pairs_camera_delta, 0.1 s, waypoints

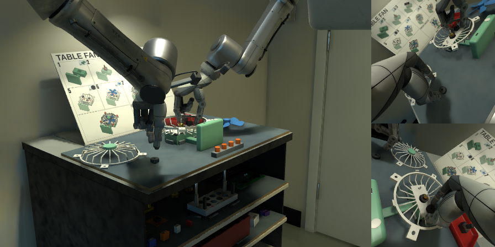R 10 -9 1180, 2 97 25, -100 1 5, 14, tips 15 29 134, 16 72 136, 7 47 77, -11 43 70. L -78 41 966, 2 97 25, 38 22 -90, 19, tips 14 -26 134, 16 -75 135, 7 -46 80, -11 -44 71. Camera 346, -2 -97 -25

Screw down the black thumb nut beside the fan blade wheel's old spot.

R: position x=-1 y=+0 z=-1 rotation rx=-0.2 ry=+0.1 rz=+0.1 grip=-8 thumb thumb_x=+1 thumb_y=+5 thumb_z=+0 index index_x=+0 index_y=-6 index_z=+0 middle middle_x=-1 middle_y=+0 middle_z=+4 ring ring_x=+0 ring_y=+0 ring_z=+0 | L: position x=-1 y=+0 z=+0 grip=-1 thumb thumb_x=+0 thumb_y=+1 thumb_z=+0 index index_x=+1 index_y=+0 index_z=+0 middle middle_x=+0 middle_y=+0 middle_z=+0 ring ring_x=+0 ring_y=+0 ring_z=+0
